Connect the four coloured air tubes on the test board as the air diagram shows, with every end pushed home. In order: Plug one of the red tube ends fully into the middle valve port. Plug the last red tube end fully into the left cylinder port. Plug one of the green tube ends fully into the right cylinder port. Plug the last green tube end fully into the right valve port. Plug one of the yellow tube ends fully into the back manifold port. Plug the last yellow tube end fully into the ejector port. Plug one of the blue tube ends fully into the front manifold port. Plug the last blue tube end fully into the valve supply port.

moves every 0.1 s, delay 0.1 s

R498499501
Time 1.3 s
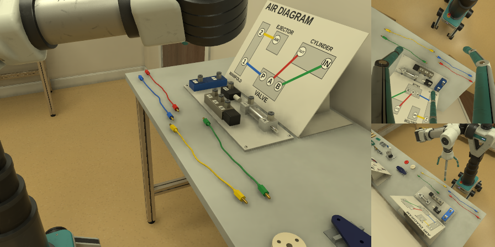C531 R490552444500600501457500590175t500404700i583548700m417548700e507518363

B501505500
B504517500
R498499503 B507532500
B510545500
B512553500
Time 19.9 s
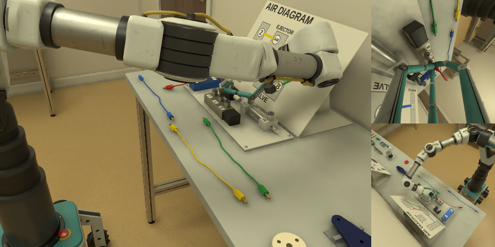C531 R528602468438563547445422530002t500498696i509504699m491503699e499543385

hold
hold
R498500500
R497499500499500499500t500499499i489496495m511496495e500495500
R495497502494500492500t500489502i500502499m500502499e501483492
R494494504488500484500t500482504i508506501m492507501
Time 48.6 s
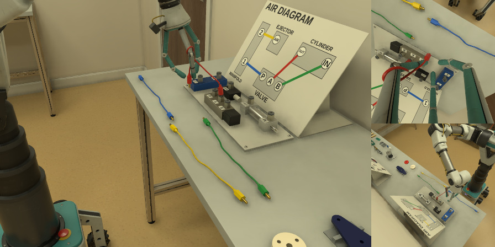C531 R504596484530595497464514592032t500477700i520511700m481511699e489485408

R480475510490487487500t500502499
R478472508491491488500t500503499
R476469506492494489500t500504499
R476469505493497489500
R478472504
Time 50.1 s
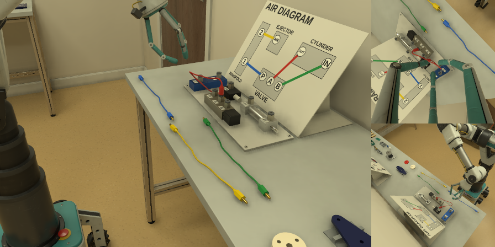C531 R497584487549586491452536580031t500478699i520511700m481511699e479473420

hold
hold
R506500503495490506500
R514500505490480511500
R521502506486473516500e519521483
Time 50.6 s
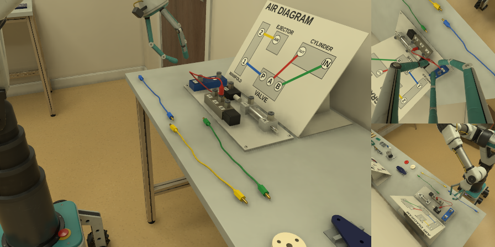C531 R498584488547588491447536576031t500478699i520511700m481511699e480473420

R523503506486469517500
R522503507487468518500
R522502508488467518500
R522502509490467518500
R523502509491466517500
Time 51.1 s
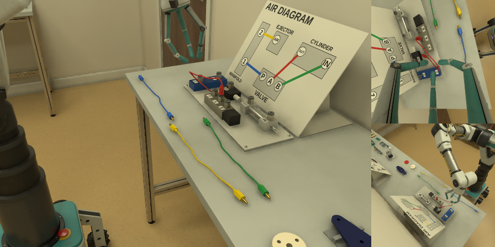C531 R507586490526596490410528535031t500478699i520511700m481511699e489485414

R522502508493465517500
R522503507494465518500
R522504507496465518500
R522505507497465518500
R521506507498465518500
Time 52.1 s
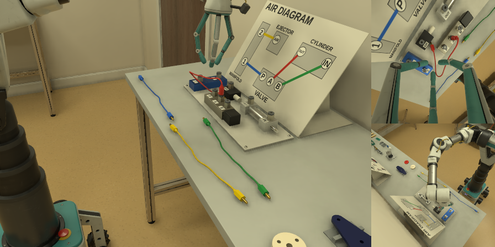C531 R520594494485598489421481441031t500478699i520511700m481511699e496511421

R497527498506472515500
R494525496505477513500
R495518496504484508500
hold
R497502500501497501500
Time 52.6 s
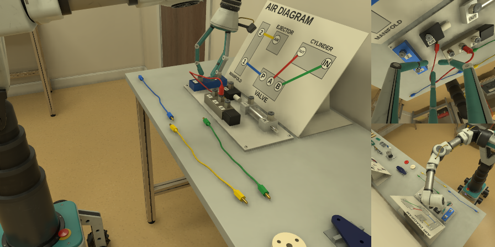C531 R518603493473595488446475420031t500478699i520511700m481511699e497521423

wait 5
R498498500
hold
hold
hold
R497505498500495501500t500502500i497498499m502499500
R495512497500490503500i496498499m503498499
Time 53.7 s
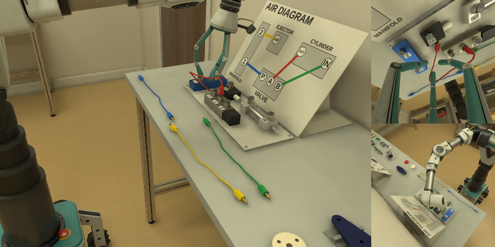C531 R518603493473595488447475419031t500478699i520511700m481511699e497521423

R493517496499488503500t500509498i487493496m513493496
R493517496499489503500t500499500i499500500m501500500
R492516496500492502500t500508498i491495497m509495497
R493515496500495501500t500498501i505503502m495503502
R494513497
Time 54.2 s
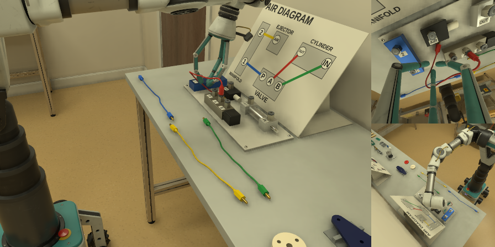C531 R516608491471594484459473413016t500483698i512507698m488507698e497524424

R494511498t500496502
R495507499m498501501
hold
hold
hold
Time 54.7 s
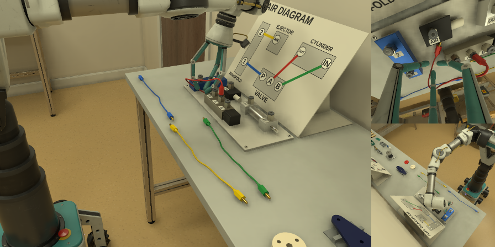C531 R515613490471594484461473412023t500482700i516509699m484509700e497526423

hold
R495498499497496500500
R491498499495492500500
R490500499495492500500
R491503499
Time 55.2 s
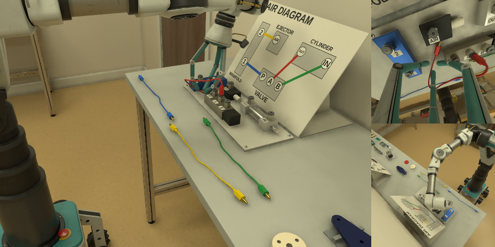C531 R514613490471594481463471412023t500482700i516509699m484509700e497526425

R493505499
R494505499
R496503499
R497501500e500499502
R498500500
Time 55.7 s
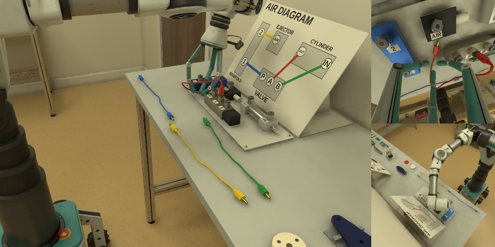C531 R511615489472593477467468411023t500482700i516509699m484509700e496527426

hold
hold
hold
hold
R498501500504494500500t500506500i496498500m504497500
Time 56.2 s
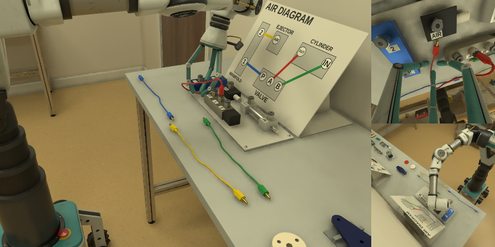C531 R511615489472593477467468411023t500482700i516509699m484509700e497526426

R497503500508490500500
R497503500507490500500t500506500i496498500m504497500
R498501501505494500500t500506500i496498500m504497500
Rt500505500i496498500m504497500
Rt500505500i496498500m505497500
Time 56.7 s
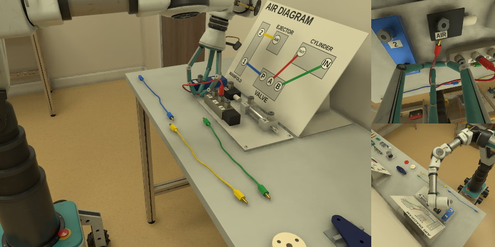C531 R511616489474595481476474406010t500490700i511506699m489506700e498526423

R498497500t500506500i496498501m505497500
R497493500i496497500m506497499
R495487500t500507499i495496499m507496499
R494481501t500508499i493495499m507495499
R492475502t500503499m503497499
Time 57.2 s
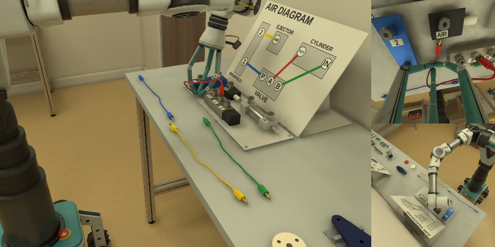C531 R511614489474595481477475406003t500495701i508505701m492505701e498524421

R492473502t500503498i493495498
R494479502t500511496i490494495m512493495
R496487501t500516494i484491492m518489492
Rt500520492i479487489m523486489
hold
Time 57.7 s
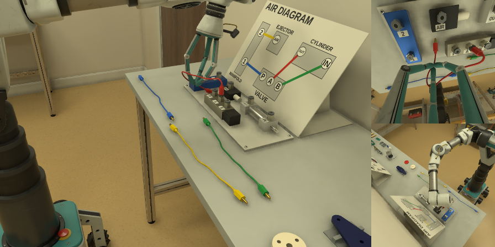C531 R509606490474595481477475406001t500496701i506505701m493505701e498520421

hold
hold
hold
hold
hold
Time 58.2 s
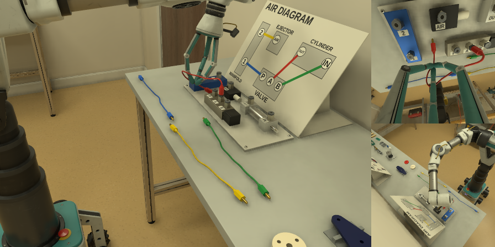C531 R509606490474595481477475406000t500496700i506505701m493505701e498520421

hold
hold
hold
hold
hold
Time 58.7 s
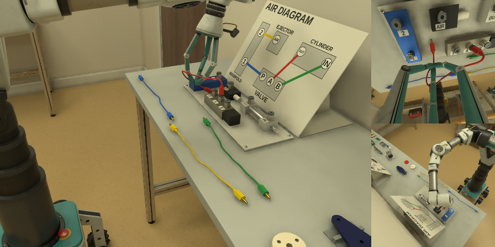C531 R509606490474595481477475406000t500497700i505505701m493505701e498520421

R495494499500496500500
R491489498500493500500
R487484498500490500500
R485482499500489500500
R485481500500488500500
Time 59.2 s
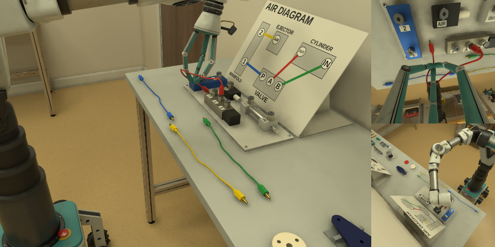C531 R507604489475595480482475405000t500497700i505505701m493505701e498518420

R485481500499488500500
R485481500499488500500
R487483499499489500500
R490488499
R494493499500496500500
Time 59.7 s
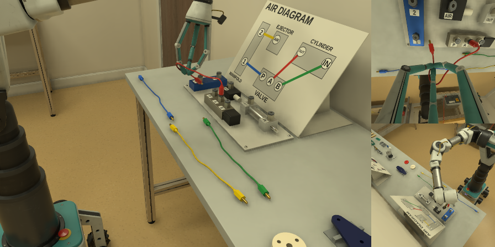C531 R502597489479595476499475403000t500497700i505505701m493505701e497514421

hold
hold
hold
R496499502501488500500
R492499503502476499500
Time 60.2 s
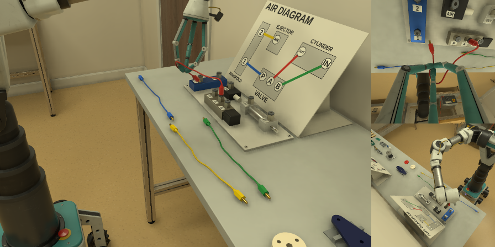C531 R501595488480595475502475403000t500497700i505505701m493505701e497513420

R488498504502466499500
R487498504502462499500
R487498504501461499500e496491507
R488499504500461499500e496492507
R489499504500461500500e496491507
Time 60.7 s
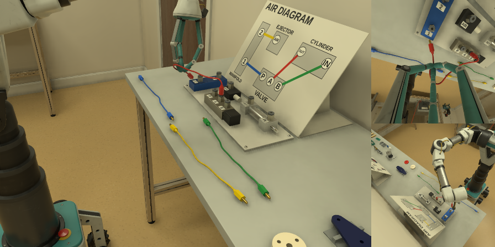C531 R498595489494596471546477414000t500497700i505505701m493504701e495509423

R489500505500461501500
R490502506500461501500
R491504507501462502500
R492506507502462502500
R492507507503462502500
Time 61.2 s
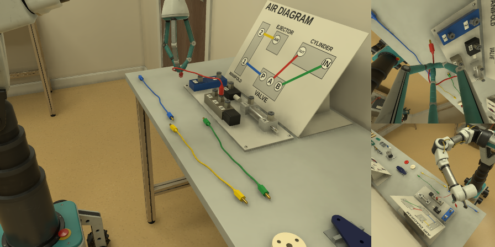C531 R496596492509596472585478451000t500497700i505505701m493504701e494508425

R493509506503461501500
R494510508503461501500
R495513508502462501500
R496516508502465502500
R497518507503472503500
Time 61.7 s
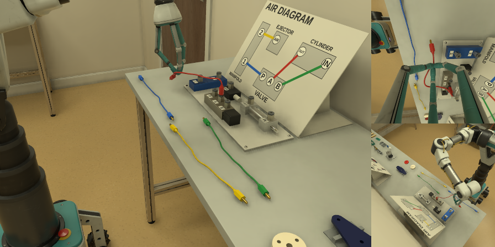C531 R494600496518597482598481496000t500497700i505505700m493504701e495509422

R497519506504480504500
R498518504503488505500
R499516502503492505500
R499511501
hold
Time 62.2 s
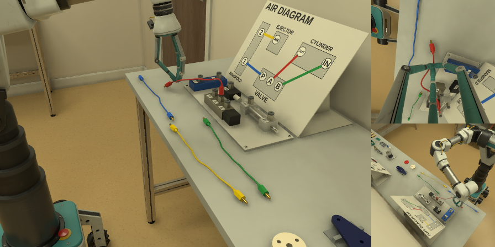C531 R494608499516598492596486524000t500497700i505505700m493504701e497514419

hold
hold
R499499501
hold
Ri481487490m522488490
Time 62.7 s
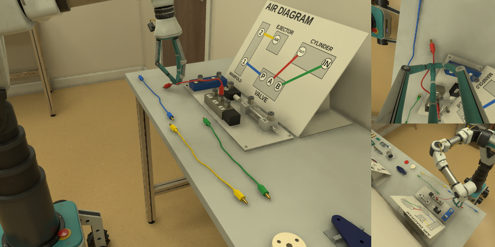C531 R494610499515599493596487525000t500497700i505505700m493504701e498516418

Rt500508495i490492493m513493493
Rt500491498i506501497m497502497
Rt500479499i516507499m486508499
Rt500478501i519509501m484510500
Ri512507502m488507501
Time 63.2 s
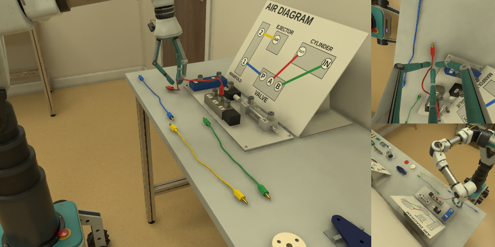C531 R494610499515599493596487525031t500477699i519511699m481510699e498516418

Rt500497500m496503500
hold
Ri500499500
hold
R499498500
R498492500
R498484500e499491498
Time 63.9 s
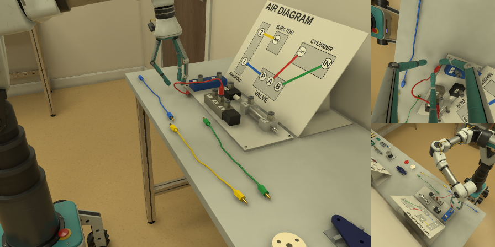C531 R494609499515599493596487525039t500474699i523513700m477513699e498515418

R498478501501502502500e499489496
R497475502502504504500
R495475504504507507500
R494476505505509509500
R495483504504508507500
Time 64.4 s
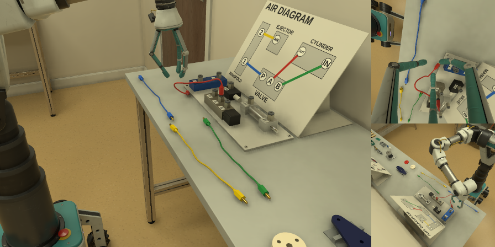C531 R492601500510599495597491520039t500474699i523513700m477513699e498512415

R496490503
hold
hold
hold
R501500497505512499500t500502500i497499499m502499500
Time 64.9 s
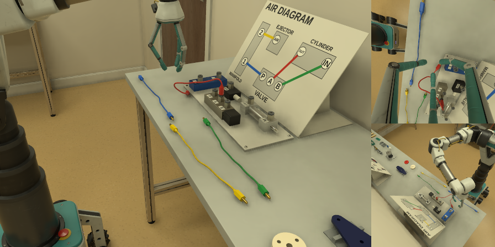C531 R491598501505600498599496515039t500474699i523513700m477513699e498512414

R503502493510525498500t500504500i495498499m504498500
R505502490514534498500t500504500i496498500
R505502488516538499500t500501500i498499500
R505502488517538501500t500506499i492496498m508495498
R505502488518539502500t500501500i498499500m502499500
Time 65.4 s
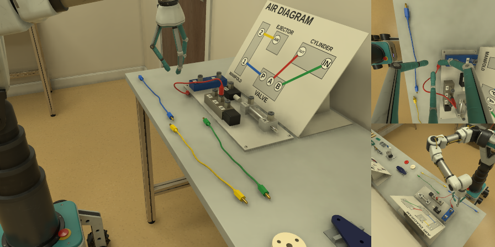C531 R493599498508599509598494483031t500478699i519511699m481511699e499513405

R505502488518538504500t500506499i493496498m507496498e500506456
R505503489519538505500t500498501i504502501m497502501
R505503490519537507500
R505504490519537509500
R506505489519537510500m498501501
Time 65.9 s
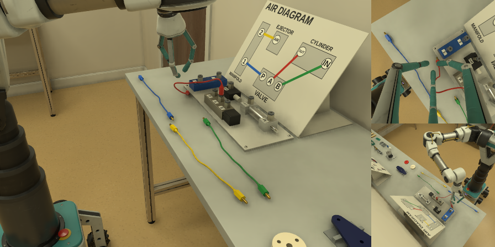C531 R496600494513594530572512431027t500480700i517510699m483510699e499516384

R507508489520536511500
R507513490520534512500
R506519493519531512500
R504523498513522509500e496521480
R502522503508512505500
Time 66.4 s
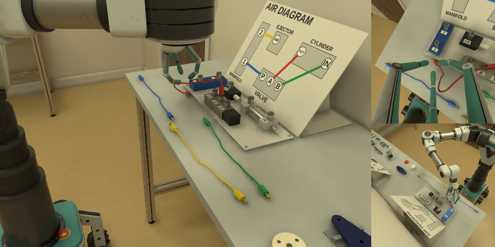C531 R500605491517586548528542414029t500479700i518510699m482511700e497526370

R500515505
hold
hold
hold
hold
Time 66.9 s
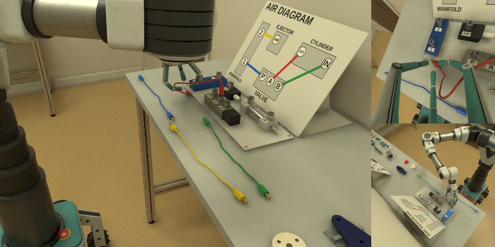C531 R500610493518584551521547414029t500479700i518510699m482511700e497528370

R501506503500499500500
R503512506501498500500
R503516507
R503516506501498500500
R501513504
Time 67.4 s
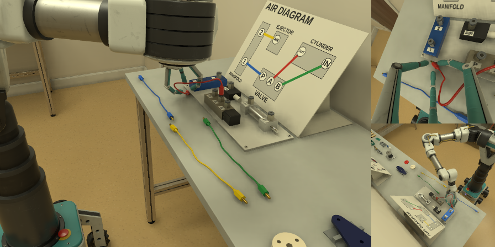C531 R501614495517584552523548415029t500479700i518510699m482511700e497531372

R500511502
hold
R499503501
hold
Ri500501501
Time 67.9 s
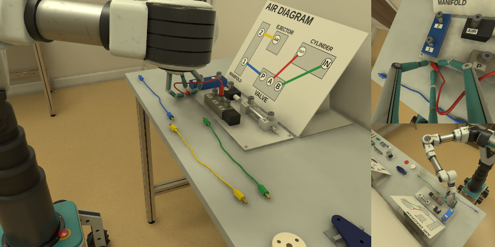C531 R502617495517584552524548415027t500479700i518510699m483509699e497532372

hold
Rm498502501
Rt500505500i496499501m504499501
Ri496499500
Rt500505500i495499500m505498500
Rt500505500i495499500m505497500
Rt500505500i495499500m505497500
Rt500505500i495500500m505497500
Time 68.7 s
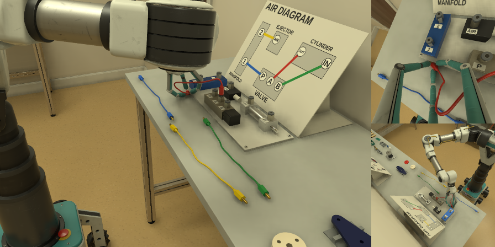C531 R502617495517584552524548415016t500486700i515506699m488507700e497532372

Rt500505500i494500500m501499499
Rt500503499i495500499m506497498
Rt500507497i490495496m513492494
Rt500512495i485491493m521488491
Rt500512495i483491493m521489491
